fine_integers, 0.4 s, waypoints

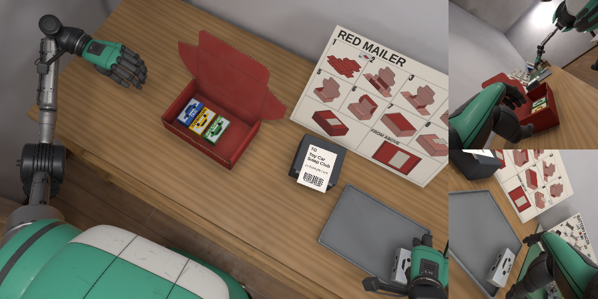R 427 -486 90, 9 -33 -94, 99 9 7, 96, tips 15 -12 123, 24 105 125, 6 106 125, -10 40 66, -22 39 59. L 530 335 151, 2 -58 -81, -3 81 -59, 44, tips 15 -18 124, 21 -76 125, 4 -77 126, -13 -77 121, -27 -79 109. Base. Camera 200 -77 960, 31 13 -94, 43 -90 2
42679,-48606,9032,19206,20763,-2643,9600,1469,-1162,12318,2383,10508,12450,607,10561,12516,-967,3996,6571,-2156,3944,5938,53016,33542,15131,-560,29796,-9631,4382,1505,-1766,12416,2080,-7619,12507,409,-7678,12559,-1275,-7692,12146,-2710,-7871,10917,0,0,0

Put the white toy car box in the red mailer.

42507,-49241,8719,19202,20744,-2648,9543,1473,-1179,12331,2378,10505,12451,583,10580,12509,-967,3999,6526,-2138,3923,5889,53016,33554,15080,-560,29800,-9628,4438,1524,-1688,12381,2078,-7635,12509,413,-7689,12513,-1277,-7637,12143,-2709,-7856,10917,5,9,0
